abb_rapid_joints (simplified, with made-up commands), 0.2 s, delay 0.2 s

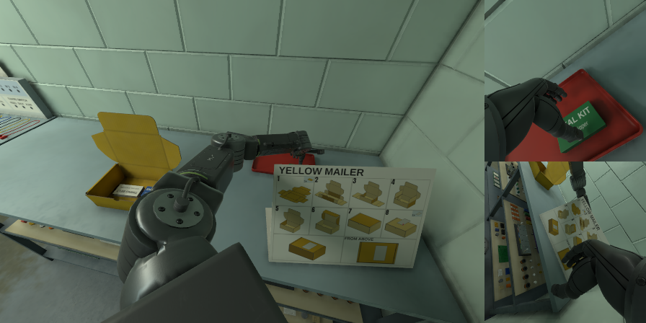R joints 52 75 -54 129 -77 52 135, 402 -172 987, 21 14 -97, 7 99 15, 43, tips 12 12 104, 18 67 105, 3 67 105, -11 68 102, -23 70 92. L joints 61 51 -70 60 44 -54 72, 640 471 838, 10 -9 -99, -67 -75 0, 66, tips 13 -1 105, 18 -79 106, 3 -80 106, -10 -80 102, -23 -81 90. Torso joints 716. Base. Head 59 41. Camera 97 72 1393, 38 64 -66, 86 -51 0
T_ROB_R: MoveAbsJ [51.9,74.7,-54.1,129.1,-77.4,51.9,135.3], v10, fine, tool0;
T_ROB_R: g_MoveTo 43.3;
T_ROB_R: Set_thumb [12.4,11.5,104.1];
T_ROB_R: Set_index [17.5,67.3,105.2];
T_ROB_R: Set_middle [3.2,67.4,105.2];
T_ROB_R: Set_ring [-10.6,67.7,102.2];
T_ROB_R: Set_little [-22.9,69.6,92.1];
T_ROB_L: MoveAbsJ [61.0,51.1,-70.5,60.3,43.7,-54.3,72.0], v10, fine, tool0;
T_ROB_L: g_MoveTo 66.3;
T_ROB_L: Set_thumb [13.0,-0.6,104.8];
T_ROB_L: Set_index [18.1,-79.1,105.7];
T_ROB_L: Set_middle [2.8,-79.8,105.8];
T_ROB_L: Set_ring [-10.5,-79.6,102.4];
T_ROB_L: Set_little [-23.4,-80.7,89.6];
Set_torso [715.7];
Set_base [0.0,0.0,0.0];
Set_head [59.0,41.4];

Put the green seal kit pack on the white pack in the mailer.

T_ROB_R: g_MoveTo 43.4;
T_ROB_R: Set_thumb [13.1,11.9,104.1];
T_ROB_R: Set_index [17.5,67.5,105.2];
T_ROB_R: Set_middle [3.3,67.5,105.2];
T_ROB_R: Set_ring [-10.6,67.9,102.2];
T_ROB_L: MoveAbsJ [60.4,52.6,-70.4,64.4,42.9,-56.0,74.2], v100, fine, tool0;
T_ROB_L: g_MoveTo 67.5;
T_ROB_L: Set_thumb [12.1,1.0,104.9];
T_ROB_L: Set_index [18.1,-78.5,105.6];
T_ROB_L: Set_middle [2.9,-79.9,105.8];
T_ROB_L: Set_ring [-10.4,-79.3,102.4];
T_ROB_L: Set_little [-23.3,-80.4,89.6];
Set_base [0.0,-0.1,0.0];
